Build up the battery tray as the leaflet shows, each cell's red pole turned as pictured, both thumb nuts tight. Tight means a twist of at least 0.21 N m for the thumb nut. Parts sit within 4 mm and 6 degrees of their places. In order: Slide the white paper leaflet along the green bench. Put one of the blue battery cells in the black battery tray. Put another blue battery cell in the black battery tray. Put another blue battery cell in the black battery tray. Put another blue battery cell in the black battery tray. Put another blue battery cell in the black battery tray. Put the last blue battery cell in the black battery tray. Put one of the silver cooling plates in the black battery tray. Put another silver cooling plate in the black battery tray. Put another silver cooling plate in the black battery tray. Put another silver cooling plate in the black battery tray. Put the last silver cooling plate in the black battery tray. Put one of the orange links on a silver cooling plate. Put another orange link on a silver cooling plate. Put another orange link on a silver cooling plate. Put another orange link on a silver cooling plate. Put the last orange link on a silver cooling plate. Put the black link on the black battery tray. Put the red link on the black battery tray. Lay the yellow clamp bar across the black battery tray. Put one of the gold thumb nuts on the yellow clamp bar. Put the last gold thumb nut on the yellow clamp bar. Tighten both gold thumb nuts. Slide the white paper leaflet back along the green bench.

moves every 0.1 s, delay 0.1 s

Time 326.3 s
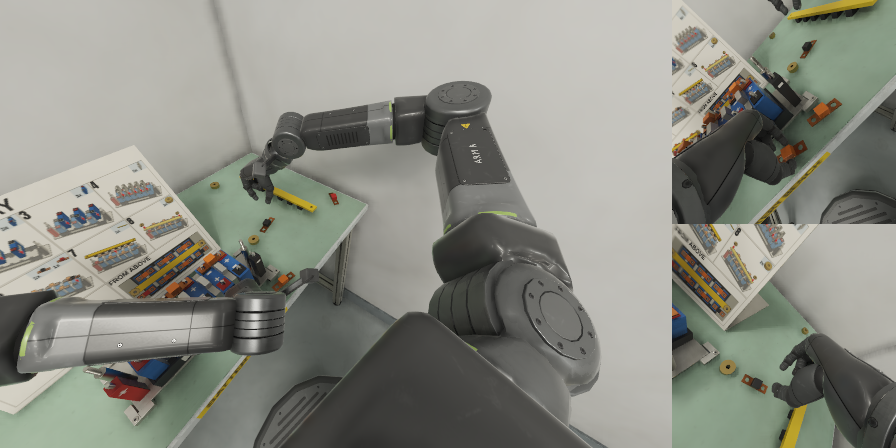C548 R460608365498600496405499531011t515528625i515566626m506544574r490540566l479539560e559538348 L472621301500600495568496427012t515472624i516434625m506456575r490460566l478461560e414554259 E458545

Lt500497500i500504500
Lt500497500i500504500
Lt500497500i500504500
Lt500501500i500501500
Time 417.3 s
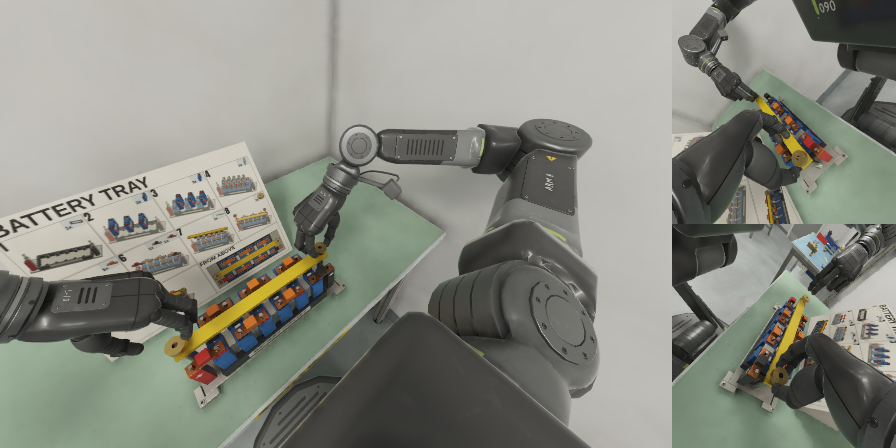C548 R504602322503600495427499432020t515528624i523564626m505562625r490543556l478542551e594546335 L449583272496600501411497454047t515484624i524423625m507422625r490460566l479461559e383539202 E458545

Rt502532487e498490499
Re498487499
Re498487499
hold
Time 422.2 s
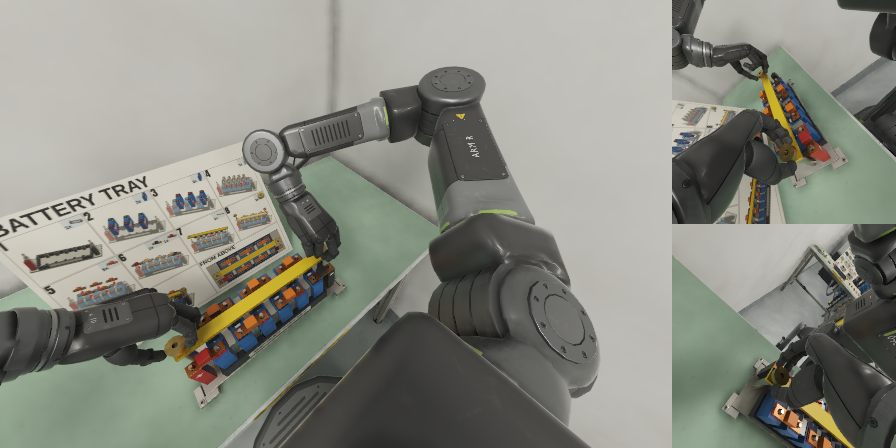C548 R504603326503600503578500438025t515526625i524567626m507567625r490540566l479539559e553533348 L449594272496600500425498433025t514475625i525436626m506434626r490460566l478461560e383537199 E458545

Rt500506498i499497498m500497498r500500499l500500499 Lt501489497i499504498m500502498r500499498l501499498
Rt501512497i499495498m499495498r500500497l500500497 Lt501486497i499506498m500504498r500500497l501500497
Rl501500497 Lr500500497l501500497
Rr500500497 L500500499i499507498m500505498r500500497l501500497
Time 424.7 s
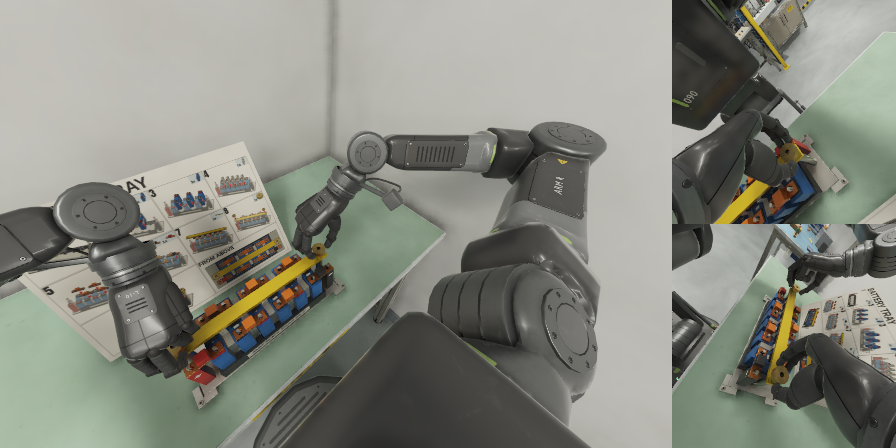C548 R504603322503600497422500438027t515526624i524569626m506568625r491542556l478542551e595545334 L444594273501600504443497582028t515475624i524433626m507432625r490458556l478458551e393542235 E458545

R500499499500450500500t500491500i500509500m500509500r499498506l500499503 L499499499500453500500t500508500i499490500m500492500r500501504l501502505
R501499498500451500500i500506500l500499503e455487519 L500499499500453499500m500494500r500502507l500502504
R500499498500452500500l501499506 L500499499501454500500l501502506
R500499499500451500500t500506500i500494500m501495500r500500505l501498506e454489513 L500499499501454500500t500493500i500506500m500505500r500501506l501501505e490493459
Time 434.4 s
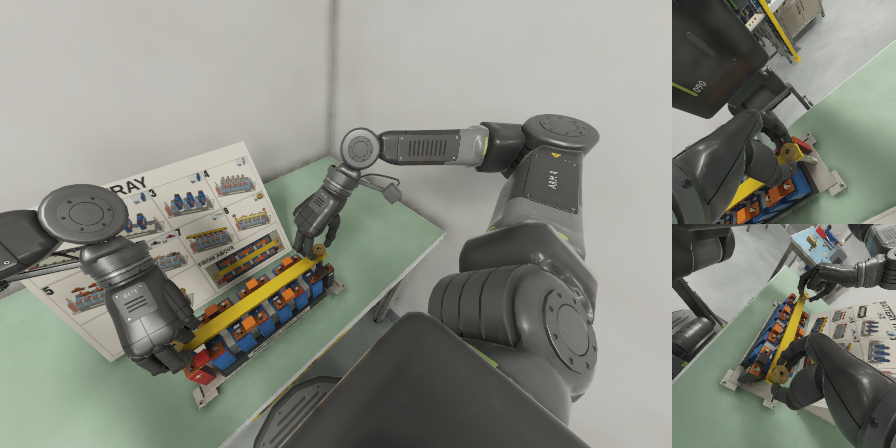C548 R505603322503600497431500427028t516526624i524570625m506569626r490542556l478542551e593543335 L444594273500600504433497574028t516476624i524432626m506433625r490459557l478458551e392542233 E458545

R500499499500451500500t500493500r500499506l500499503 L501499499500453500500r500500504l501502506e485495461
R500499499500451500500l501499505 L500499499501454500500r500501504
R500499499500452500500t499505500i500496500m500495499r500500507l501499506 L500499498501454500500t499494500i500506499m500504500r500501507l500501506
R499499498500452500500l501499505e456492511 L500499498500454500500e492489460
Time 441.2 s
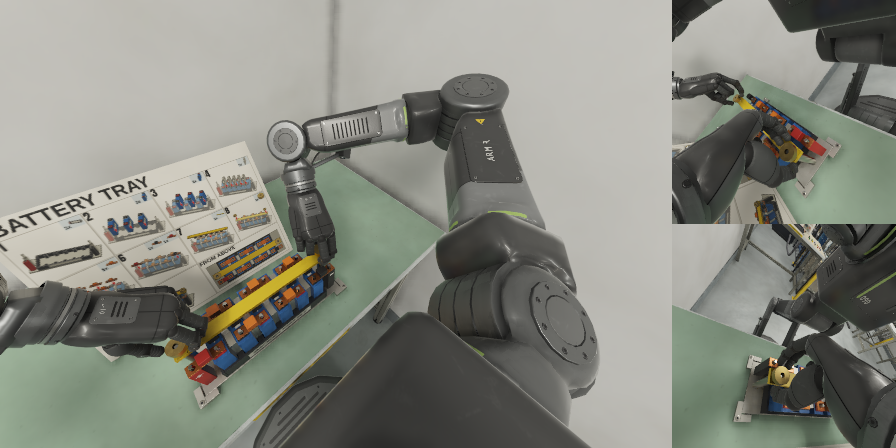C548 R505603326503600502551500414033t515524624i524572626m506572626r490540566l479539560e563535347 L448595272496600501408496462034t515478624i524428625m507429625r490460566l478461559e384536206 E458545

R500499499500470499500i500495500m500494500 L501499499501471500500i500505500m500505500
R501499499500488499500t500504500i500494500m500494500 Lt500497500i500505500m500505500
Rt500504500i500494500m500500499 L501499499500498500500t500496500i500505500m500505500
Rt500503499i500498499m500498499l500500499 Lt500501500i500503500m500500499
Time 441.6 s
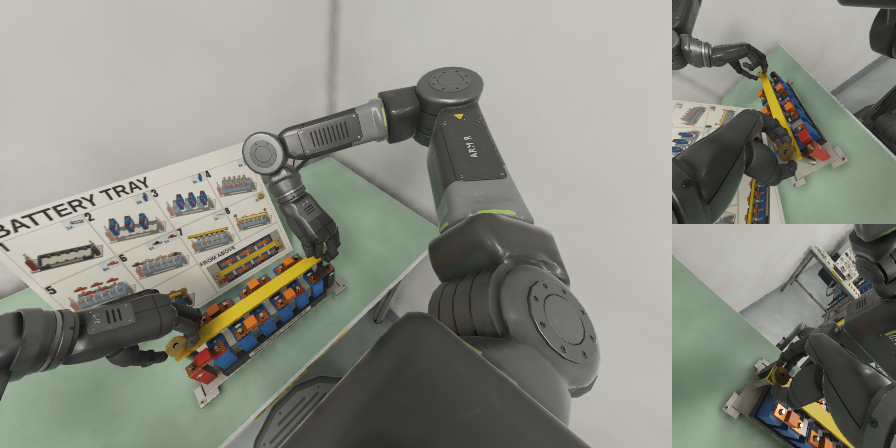C548 R504603327503600503578499438025t515526625i524566626m506566626r490540566l479539560e553533349 L449595272496600500426497433026t515475624i524434626m507434626r490460566l478461559e385528200 E458545

R500499500t501507498i499498499m500496498r500500498l500500498 Lt500496499i500501499m500502499
R500499500500503501500t501508498i499497499r500500497l501500497 L500500499500502500500t500491498i499503499m500504498r500499498l501500498
R500499499500518501500 L500499499500516500500t500491498r500500497e496520506
R500499499501536500500i499496499r500500497l501500497 L500499499500533500500i499504499l501499497
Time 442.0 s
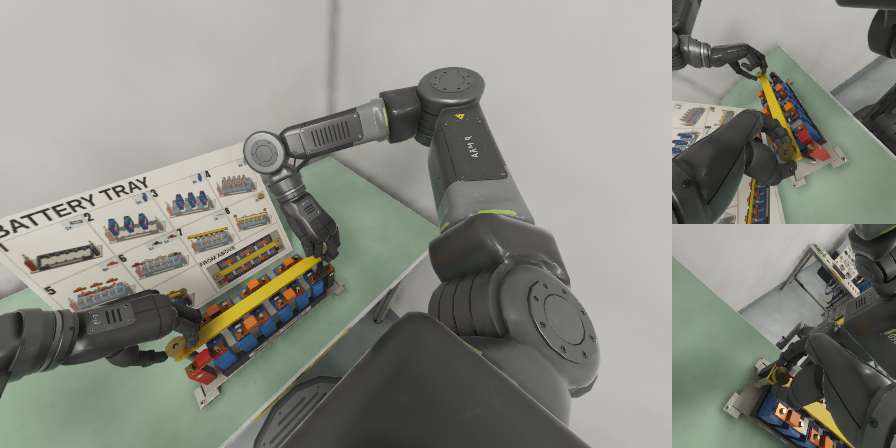C548 R504604327503600503576500435024t515528624i524566626m506567625r490540564l479539558e553533348 L449595272496600500423497436024t515474624i524435625m507434625r490459565l479461558e385528200 E458545

R500499499500546500500r500500497e534506496 L500499500500544500500m499505499r500500497
R500499499500548500500l500500498 L500499500500547500500r500500497l501500498
R500499499500548500500r500500497l500500498 L500499500500547500500l500500498
R500499499500548500500e543507488 L500499499500546500500t499491498i500505499m500505498r500500497l500500498e508509539
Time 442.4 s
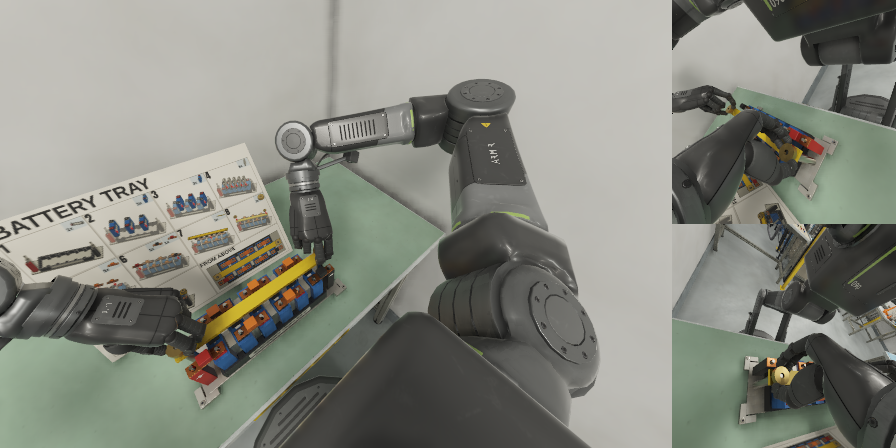C548 R505604325505600501521500402024t515528624i524567626m507567625r491540561l479539555e566536347 L447595271497600503400497492024t516474624i523435625m506435626r491460561l479460556e384539209 E458545

R500499500500548501500m500495498r500501497l500501498 L500499500500546500500t499490498l500500498
R500499500500548501500t501508498i499495498m500494498l500501498 L500499500500546500500t499489498i499506499m500505498r500499497l500499498e514504541
R500499499500548501500t501509498i499494498 L500499500500546500500t499489497l500499498
R499499499500548500500t500507499i499495499m499495499 L500500500500546501500t499491498i499504499m500504499e518498537
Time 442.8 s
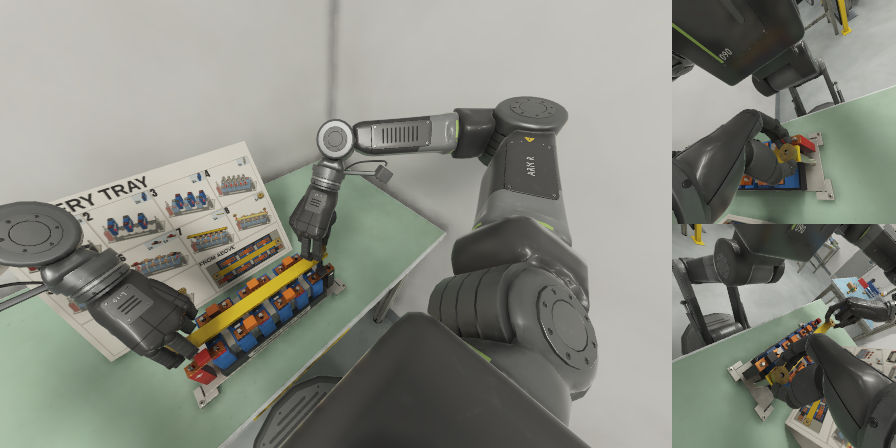C548 R505603323504600498453500412024t516528624i524567625m507567625r491541558l479540552e584540340 L445594272500600504416498555024t516474624i524435626m506435625r491459558l479460553e388542225 E458545

R499499499500548500500t500503500i500498500m500498500 L500499500500546501500t500497499i500501499m500502499r500500501l500501500
R500499499500544500500t499500500i500501500m500501500r500500501l500500501 L499499499500542501500t500501500i501500500m500499500r500501501l500501501
R500499499500513500500t500499500i500502500m500502500 L500499500500513501500t500501500i500499500m500499500e505498508
R499499499500477500500t500498499i500502500m500502499 L499499500500478501500t499501500i500498500m500498500
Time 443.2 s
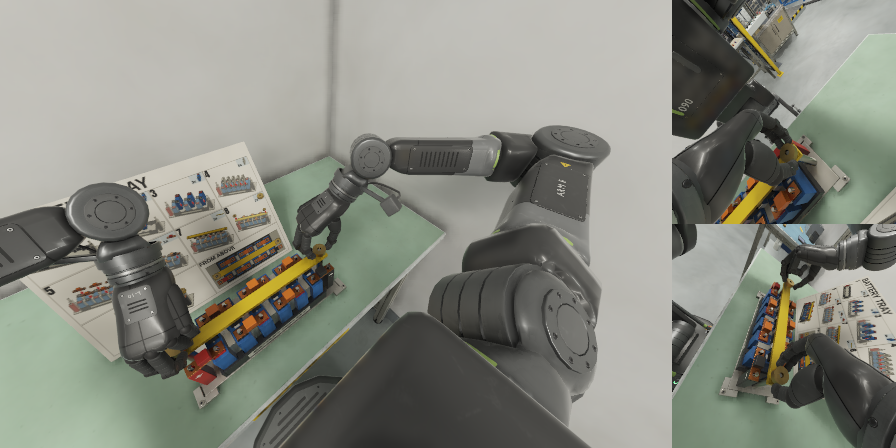C548 R504603321502600496410500456026t515527625i524568626m507568626r491541558l479540553e599546331 L444595274503600503461498592026t517475624i524434626m506435625r491460558l478460553e395543239 E458545

R498500499500457500500t500497500i500502500m500502500e470482520 L497500499500459501500t499502500i500497500m500497500e484497472
R498500498500452500500t500495500i500505500m500505500 L497500498500455500500t500505500i500494500m500493500r500500501l501500501
R499499499500452500500t500491500i500509500m500508500r500500503l500500502 L499499499501454500500t499509500i500490500m500490500r500500502l501501504e483497463
R501499498500452500500i500507500m500507500r499500504 L501499499500454500500t499506500r499499504
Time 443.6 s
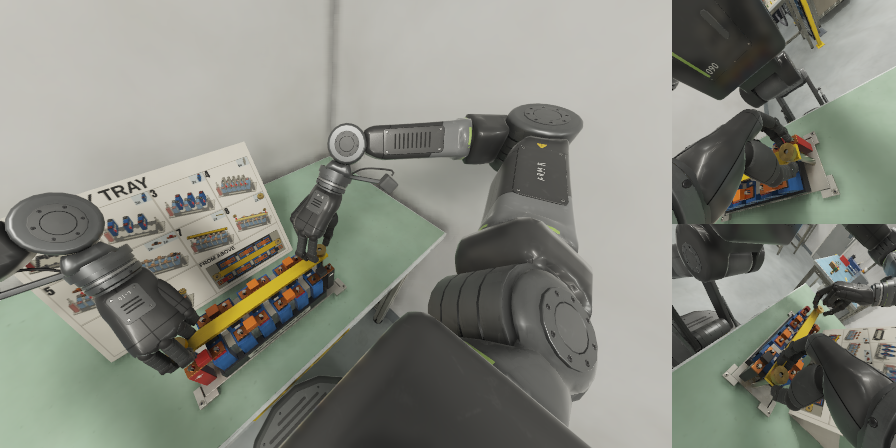C548 R505604323504600498451500413034t515523624i524572626m507572626r491541558l479540553e589541338 L445595272500600504418497557034t516478624i524429626m506429625r491460559l479460554e391542230 E458545

R501498499500452500500l501498503e456487517 L500499499500454500500t499504500m500495500r499499504l500500503e487495461
R500499499500451500500t500504500i500496500m500497500r499500505l500499505 L500500499500454500500t499495500i500504500m500503500r500500505l500500504
R499499498500452500500t500506500i500494500m500495500r500500504e455488511 L500499499501454500500t500493500m500505500l500500503e492490460
R500499498501453500500i500494500m500495500l500500503 L500499498501455500500i500506500m500505500
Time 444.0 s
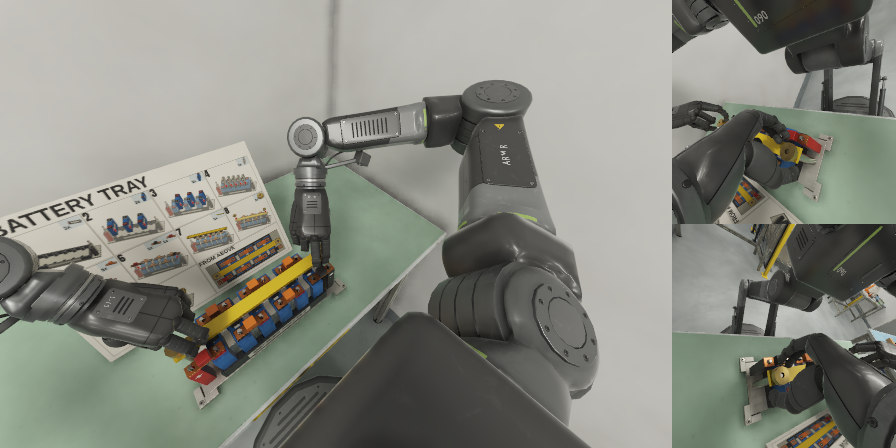C548 R505603325504600500519499402041t515519624i524575626m507575625r490540564l479539558e571536345 L447595272497600502400497494041t515481625i524425626m506425625r490460564l479461559e385540214 E458545

R500499499501453500500t500504500i500494500m500495500 L500498498501455500500t500495500i500506500m500505500e499479467
R500499499500455500500t500503500i500494500m500495500 L501499498501457500500t500496500i500506500m500505500e504470476
R500499499500469499500t500503500i500494500m500495500 L501499499500470500500t500496500i500506500m500505500
R501499499501487499500t500503500i500494500m500495500 L501499499t500496500i500506500m500505500
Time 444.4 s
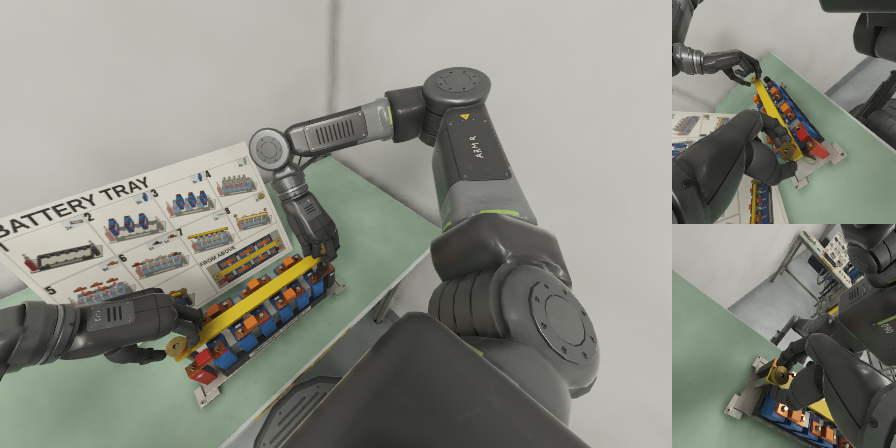C548 R504603326503600503575500433029t515524624i524568626m507569625r490540566l479539560e556533348 L449595272496600500422497437028t515475625i524433626m506432625r491460566l479461560e385532201 E458545

Rt500504500i500498500m500495500 Lt500495500i500501500m500505500
Rm500499499 Lt500499500i500502500m500501500
R500500500500501500500t500502500i499496499m500498499 L500499499501501500500t500495499i499504499m500502499l500500499
R500500500500516500500t500506498i499493498m500496498r500500498l500500498 L500499499501514500500t501491497i499506498m500503498r500500497l500500497e496519503
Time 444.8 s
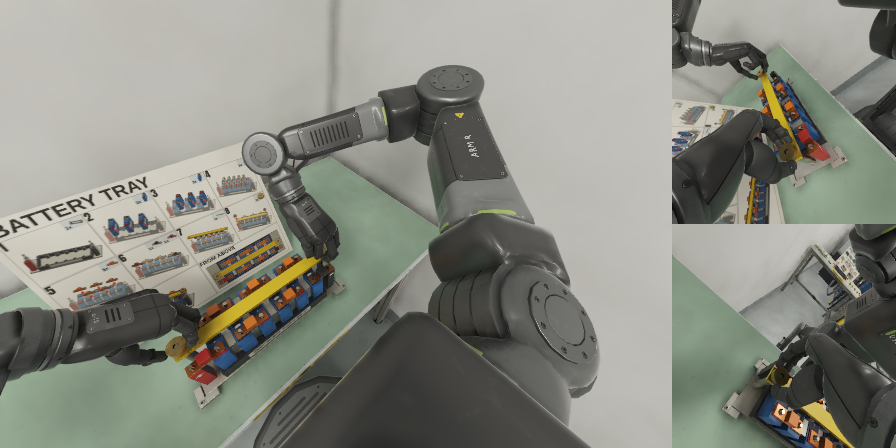C548 R504603326503600504578500437025t515526624i524566626m507567626r490540566l479539560e553533348 L449595272496600500425497433025t515474625i524434626m506434626r491460566l479461560e385529200 E458545

R500499500500534500500t501506498m500495498r500500497l501500497 L500500500500532500500l501500497e494538515
R500499500500546501500t501507498 L500500500499544500500t500491498i499507498m500505498
R500499500500553501500m499495499r500500497l501501497e543508493 L500499500500551500500t500491498i499508498r499500497l501499497
R500499500500557501500t502508498i499493498r500500497 L501499499500554500500t500489498m500506499
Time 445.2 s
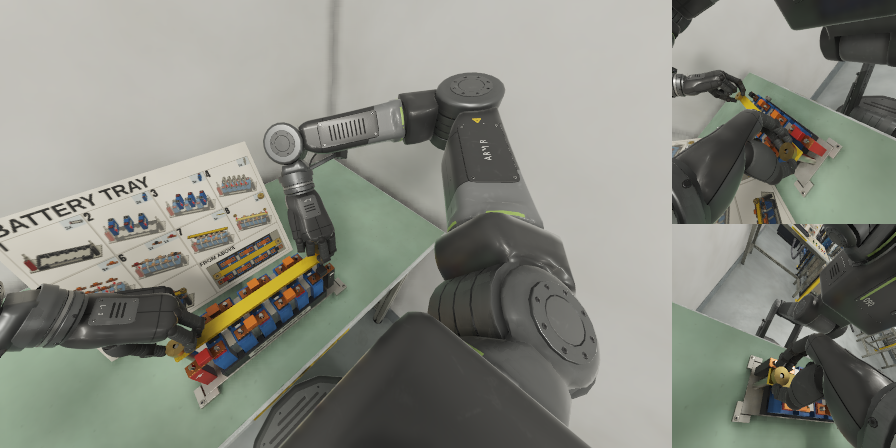C548 R505604325504600502538500408023t514527624i524565626m507566625r490540563l479539557e561535348 L447595272496600502403497475023t516472624i524434626m506435625r491460563l479461557e383540205 E458545

R500499500500558500500t502509498m499494498l501500498e553508484 L501499499500555500500t500488497i499509498m500506498r500500497
R500499500500558500500m500494498r500500497l500500498 L500499499500555500500r500499497l500500498e516505550
R500498500500557501500i498492498l500500498 L500499499500554500500l500500498
R500498500501556501500t501505499i499496499m500497499r500500499l500500499 L500499499500553500500t500493498i499504499m500503499r500500499l500500499e521499544
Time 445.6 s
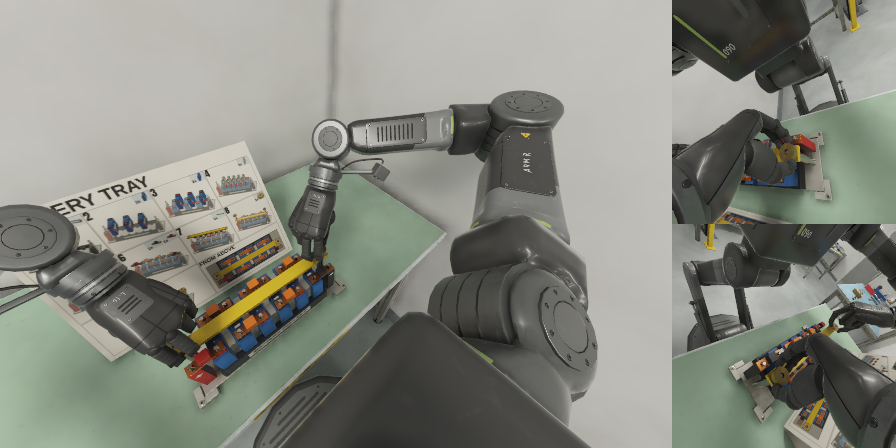C548 R505604323505600498458500409022t515528624i525565626m506565625r490540560l479540554e582538341 L445595272499600504414497551022t515473624i525436626m506435625r490459559l479460554e388545224 E458545

R500499499501554501500t500501500i500499500m499500500r500500501l500500501 L500500499500551500500t500499500i500501500m500501500r500501502l500500501
R499499499500542501500t500499500i500501500m500501500 L500499499500540501500t500501500i500499500m500499500
R499498499500506501500t500498500i500501500m500502500 L499499499500505501500t500501500i500498500m500498500e502497503
R499499499501469500500t500498500i500502500m500502500r500500501e480494516 L498500499500470501500t499502500i500498500m500497500
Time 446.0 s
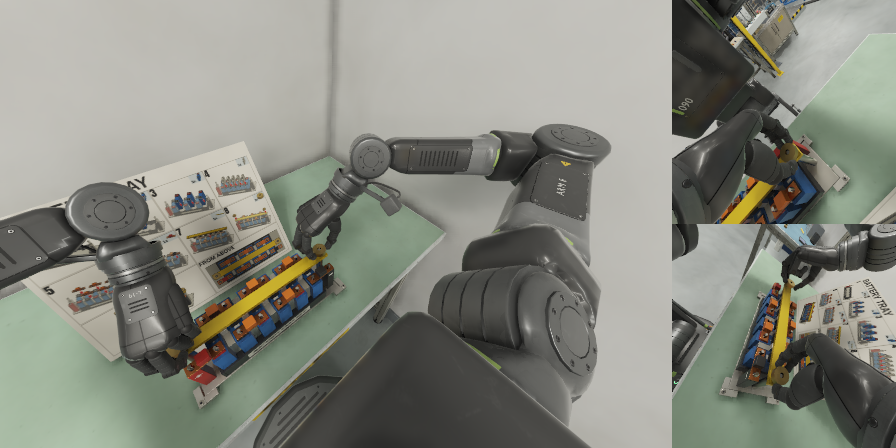C548 R504603321502600496412500453025t515527624i525566626m506567626r490540560l479540554e598546332 L444595274502600504460497591026t516475625i525434626m506435625r490460560l479460554e395545239 E458545

R498499499501449499500t500497500i500502500m500503500 L497501499500451500500t499502500i500497500m500497500
R498500499500443500500t500492500i499509499m500509500r500500502l500500502 L498501499500446500500t500507500i500492500m500492500r500500502l500500502e480500459
R499498499499442500500t500491500i499510499l500500503 L500499499500444500500t500508500i499490500m500490500r500500503
R501499499500443500500t500502501i499496500m501496500r500500505l500499505 L501498498501445500500t500495500i499504500m500503500r500500505l500501505e485493453
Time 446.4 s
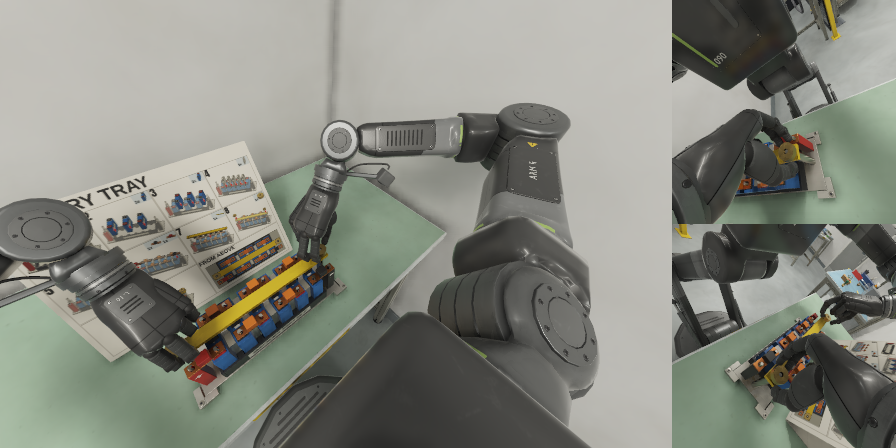C548 R505603323504600499464500407036t515521624i525573626m506573626r490540562l478540556e586542339 L445595272498600503411497545036t515479625i525428626m506429625r490460562l478460555e389545227 E458545

R501499499500443500500i499495500m501495500 L501499498501446500500m500505500
R500499498500443500500m500494500 L501499498501446500500e491488454
R500500498501447499500t500506500i500494500m500494500 L500499499501449500500t500493499i500508499m500506499
R500499499501453499500t500506500e462492506 L500498499501455499500t500499499i500503499m500505500e499476470
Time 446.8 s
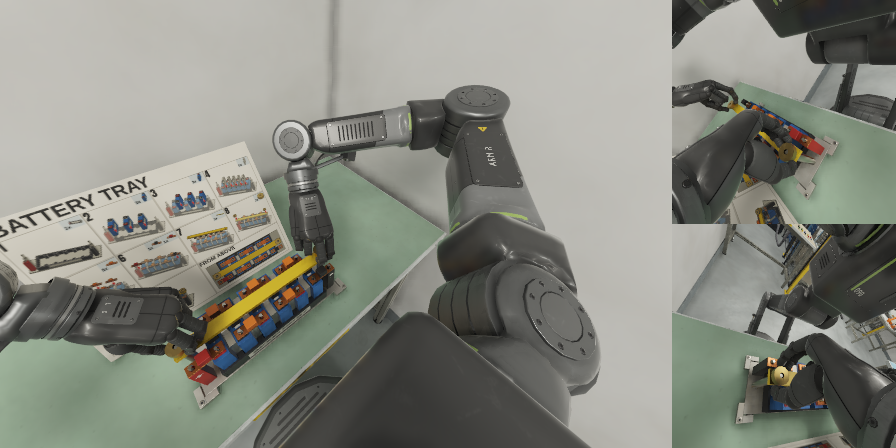C548 R505603325503600501544500410029t515525625i524569625m506569626r490540566l478539560e566538347 L448595271495600501405496470027t515474625i524433626m506432625r490460566l478461560e384541208 E458545

R501499500501461499500t500506500i500494500m500494500 L501497499501463499500m500505500
R501499500501479500500t500503499i499498499m500498499 L502497499501480499500t501496499i499504499m500500499
Rt501507498i499496499m500496498r500500499l501501499 Lt501490498i499506498m500502498r500499498l501500498
Rt501512496i499494498m500495497r500500497l501500497 Li499506499r500500497
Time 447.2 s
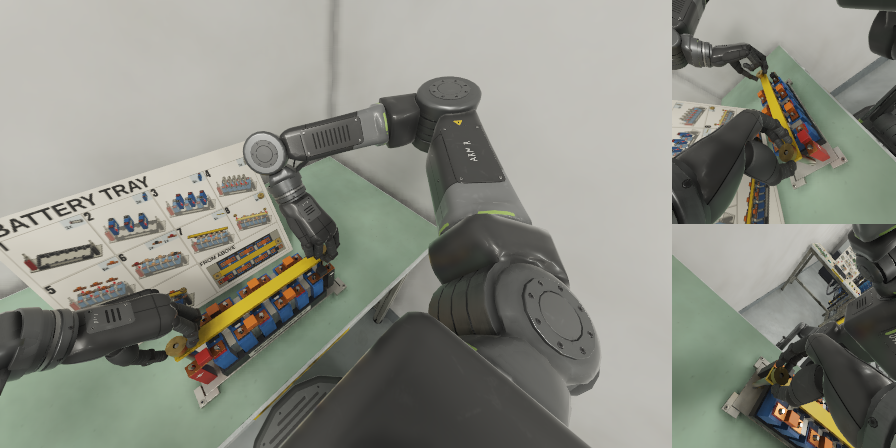C548 R504604327502600504578500438024t515527625i524566626m506566626r490540566l478539560e554537349 L449595272497600500426497433024t514474624i524435626m506434625r490460566l478461560e384534200 E458545

Rt501513496m500494497 Lt502490498i499505499l501499497
R501499500500507500500t501511497r500500497l501500497 L500499500500507501500r500500497
R501499500500525500500r500500497l501500497 L500499500500523501500r500500497l501500497e496527510
R501499500500541500500r500500497 L500499499500538500500m500503499r500500497l500500498
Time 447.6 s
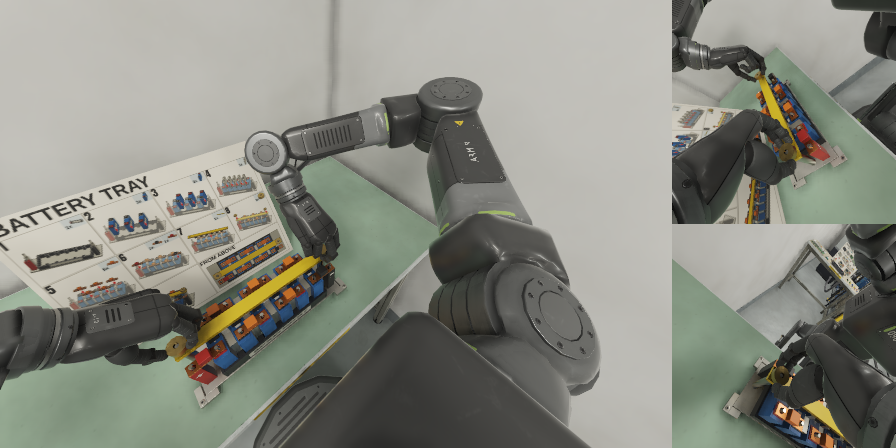C548 R504604326503600504573500432023t514528624i524566626m506566625r490540563l479539557e555537349 L449595272496600500421497439023t515472624i524435626m506434625r490460562l479460556e384534200 E458545

R500499500500550500500r500500497l500500498e539505495 L500500499500548500500t500490498i499507498r500500497l500500498
R500498500500554500500r500500497l500500498 L501499499500553500500t500490498m500504499r500500497l500500498
R501498500500557501500e550506485 L501499499500555500500t500489497i499509497m500505498l500499498
R501498499500558501500r499501498l500501498 L500500499500555500500i499508498r499499498l500499498
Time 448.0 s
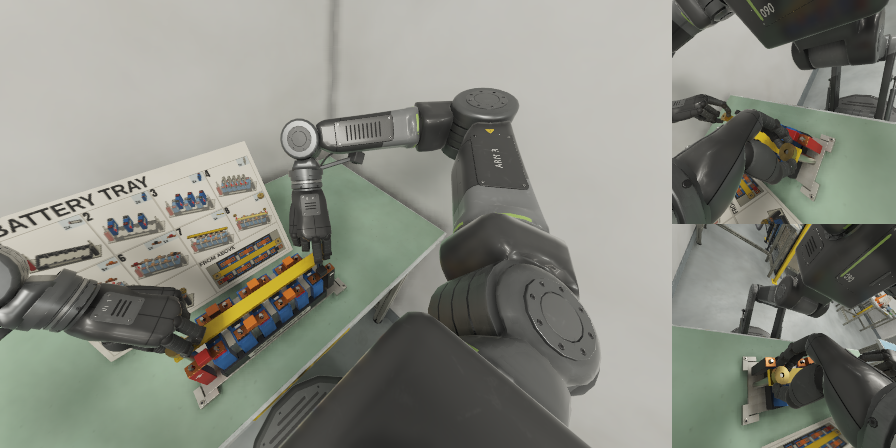C548 R505604325505600501509500400022t514528624i524566626m507566625r491540559l479539554e569539346 L446595271497600503400497504023t516472624i524435626m506434625r491460559l479460554e384545211 E458545

R500498499500557501500 L500499499500554500500m500504499
R500498499500558501500t502508498i499495499m500495499r500501499 L501499499500555500500t500491498i499506499m500503499r500499499e521497548
R500498499500556501500t501503499i500498499m500498499r501500500l500499500 L501499499500553500500t500496499i499502499m500501499r501500500e522490543
R500498499500553501500t499500500i500501500m500501500r501499501l500499501 L500499498500550501500t500501500i500499500m500499500r501501501l500500501
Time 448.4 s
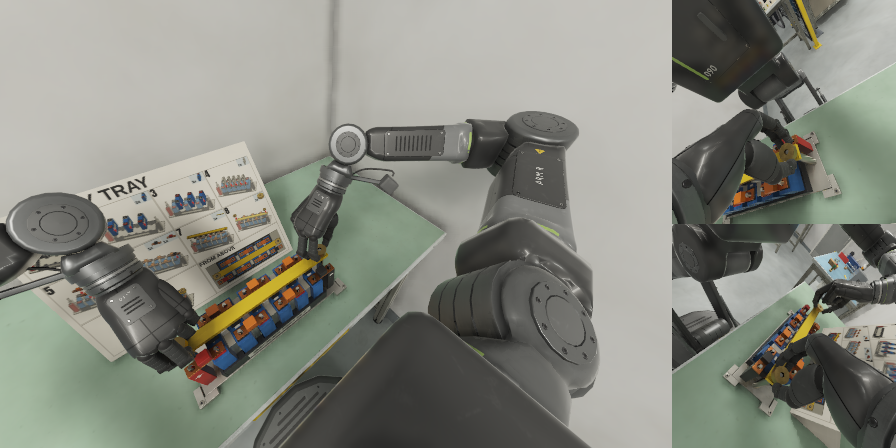C548 R505604322504600497433500425023t515528624i524566626m507566625r490541557l479540552e590544338 L444595273501600505432497573023t516473624i525435626m506435625r490459557l479459552e390547230 E458545

R499499499500522501500t499499500i500501500m500501500r500499501 L500500498500522501500i500499500m500498500r500501501
R499498499500482500500t500498500i500502500m500502500 L500500499500483501500t499501500i500498500m500498500e494499490
R499499499500455499500t500497500i500502500m500502500e468486521 L498500499500457500500t499501500i500497500m500497500
R499499498500446500500t500495500i499505500m500505500r500500501l501500501 L498500499500448500500t500504499i500494499m500495500r500500501l500501501
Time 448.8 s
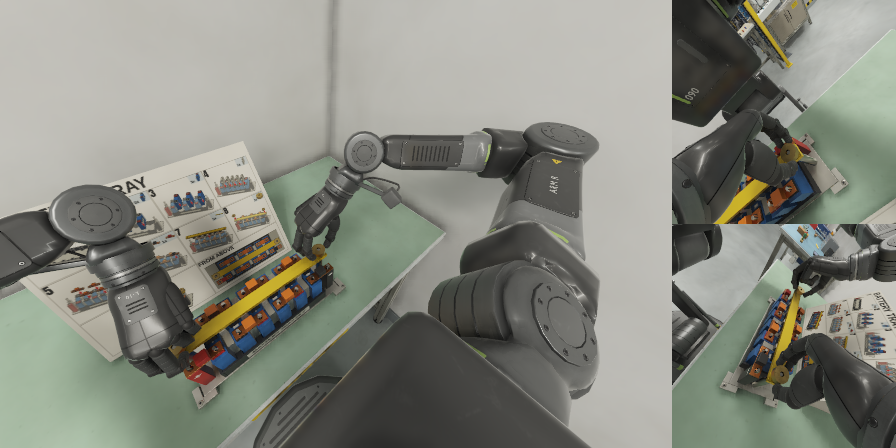C548 R504603322503600497426500433027t514527624i525569626m507569626r491540558l478539553e596546333 L444595273500600504440497580027t515475625i525433626m506433625r491460558l478459553e393546236 E458545

R499499498500444500500t501490500i499509500m500510500r500500502l500500503e453484524 L499500499500446500500t500510500i500489500m500490501r500500503l501502503e481500457
R500499498500443500500m500507500r500500505l500500503 L500499499500444500500t500508500i499491500m500492501r500500504l501501504
R500499499500443500500t501506500i500493500m500494500r499501507l500500505 L500498499500444500500t499494500i499505500m500504500r499499507l501501506e486491452
R500500499500443500500t500507500i500494500m500495500e448492515 L500499498501444500500t500493500i499506500m500505500l500500504
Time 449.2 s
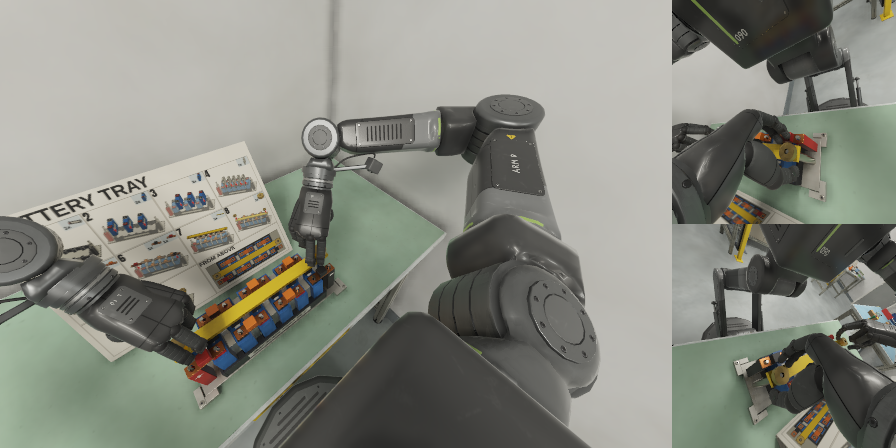C548 R505604324504600500497500400044t515518624i524577626m507577626r491539562l478539556e578540343 L446595272497600503401497515045t515483624i524423626m506424625r491460562l479461556e386545219 E458545

R500499499500446500500t500506500i500494500m500494500 L501499499501448500500t500493500i500506500m500505500
R500499498501451500500t500504500i500493500m500494500l500500501e459492506 L501498499501453499500t500495500i500506500m500505500r500500501e498482467
R500499499501457499500 L501498499501458499500m500505500e501475474
R500499499501472499500t500504500i500493499m500494499 L501498498501473499500t500496500i500506500m500505500
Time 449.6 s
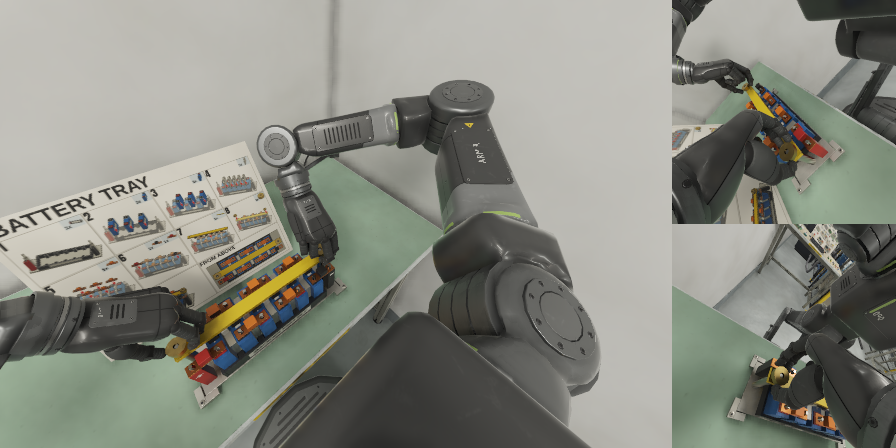C548 R504604326503600503566500425026t515526624i524567626m507568626r490540566l478539559e559537348 L449595272496600500416496447027t515474625i524433626m506432625r490460566l479461560e383539203 E458545

R500499499500488500500t500501500i499496499m500498499 L502498499t500501500i500501500m500505500
Rt500506498i499494498m500497498r500500499l501500499 L501498500500498500500t501497499i500503499m500501499
Rt501510497i499493498m499496498r500500497l501500497 Lt502492498i499504498m500502498r500500498l500500499
Rt501512497i499492498m499495498 L500499499t502487497i499506498m500503498r500500497l501500497
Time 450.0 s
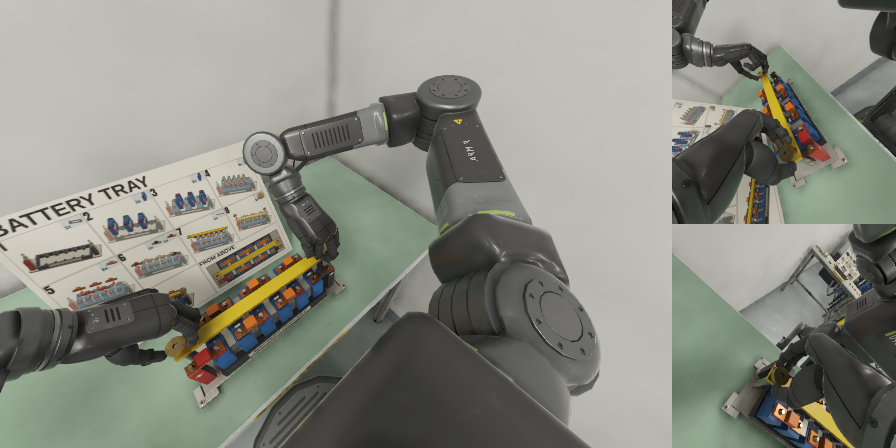C548 R504604326503600503578500438024t515527624i524566626m507566625r490540566l479539559e554536349 L449594272496600500426497433025t514475625i524435626m506434625r490460566l479461560e384534199 E458545

R500499500500503500500t501510498r500500497 L501499499501502500500t502486497m500504499
R501499500500518500500r500500497l501501497 L501499499500516500500t502487497i499506499r500500497l501499497e497519506
R501499500501535500500 L500499499500533501500t502488497m500504499r500500497l501500497e496534515
R500499500500547500500r500500497 L500500500500545500500i499507498
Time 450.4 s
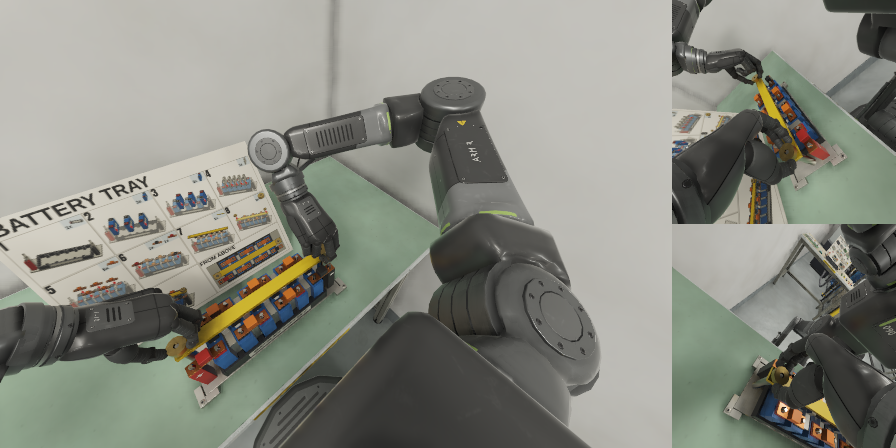C548 R504604326503600503566500425023t514527624i524565626m506566625r490540562l479540555e556537349 L449595272496600501416497445023t515472624i524434626m506434625r490460562l479460556e383537200 E458545

R500499500500552500500r500500497l500500498 L501500499500550500500r500500497l500500498
R500499500500556500500e548507487 L501500499500553500500
R500499499500557501500i498492498r500501497l500500498 L501499499500554500500t500489497r500499497l500500498
R500499500500557501500 L501499499500554500500e516503549
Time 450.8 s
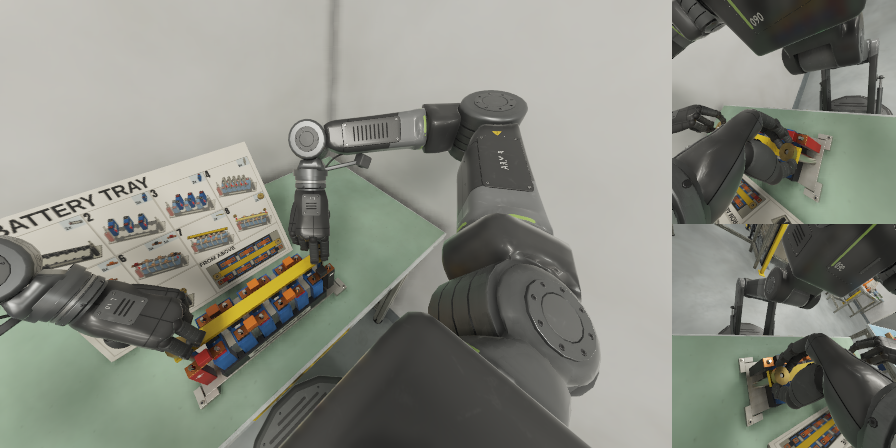C548 R505604324505600500496500400023t514528624i524566626m506566625r490540559l479540553e572540346 L446595272498600503401497515023t516473624i524435625m506435625r490460559l479460554e384548214 E458545

R500499500500557501500 L500499499500554500500r500499498l500499498e518498546
R500498500501556500500t501505499i499496499m500498500 L500499499500553501500t500494499i499503500m500502500r500500499l500499500e521491544
R500498499501554500500t499500500i501500500m500500501r500499501l500500501 L500500499500552501500t500499500i500499500m500499500r500501501l500500501
R500499499500536501500t500499500i500501500m500501500 L500500499500535501500t500501500e515495525
